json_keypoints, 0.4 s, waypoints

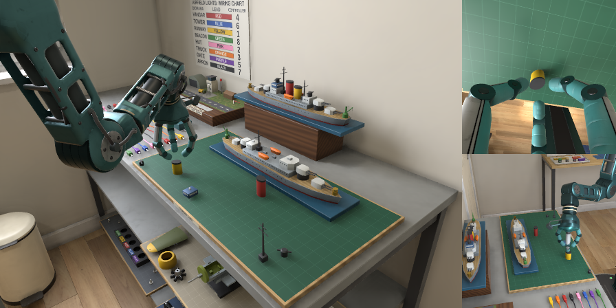R 392 251 82, 0 -1 -100, -30 -95 1, 33, tips 0 -25 153, 21 12 152, -22 12 152. Base. Camera 57 -527 491, 49 74 -46, 82 -57 -5
{"arm": {"points": [391.7, 252.3, 201.8, 399.8, 276.9, 81.6, 383.8, 226.1, 82.0], "thumb": [0.0, -25.2, 152.8], "index": [21.4, 12.3, 152.0], "middle": [-21.5, 12.4, 152.4]}, "base": [0.0, 0.0, 0.000]}

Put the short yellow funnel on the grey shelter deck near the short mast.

{"arm": {"points": [391.1, 252.6, 175.9, 399.2, 277.6, 55.9, 383.6, 227.0, 56.0], "thumb": [0.0, -23.2, 152.3], "index": [21.2, 12.9, 151.9], "middle": [-20.5, 12.0, 152.3]}}
